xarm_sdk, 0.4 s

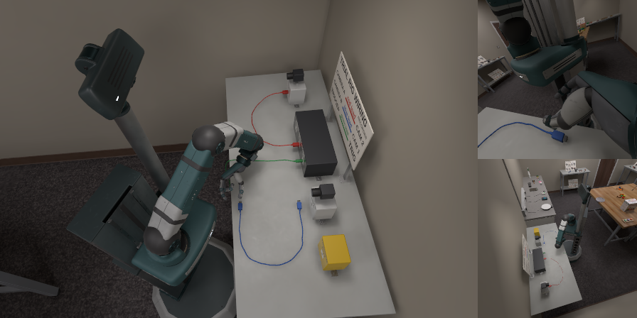R 151 286 952, 44 -73 -53, -86 -50 -4, 28, tips 15 17 124, 15 76 126, 7 43 74. Base. Camera 460 -133 2024, -28 46 -84, 90 44 -6
arm.set_servo_cartesian([151.1, 285.7, 951.5, -175.8, -58.2, -63.5])
arm.set_gripper_position(245)
arm.move_thumb(15.2, 17.2, 124.2)
arm.move_index(15.5, 76.5, 125.7)
arm.move_middle(6.6, 43.2, 73.6)
base.move(0.0, 0.0, 0.0)

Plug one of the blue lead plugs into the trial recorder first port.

arm.set_servo_cartesian([173.5, 296.0, 884.6, -179.4, -56.2, -62.5])
arm.set_gripper_position(169)
arm.move_thumb(15.2, 22.9, 124.2)
arm.move_index(15.5, 68.4, 125.4)
arm.move_middle(6.6, 43.2, 73.7)
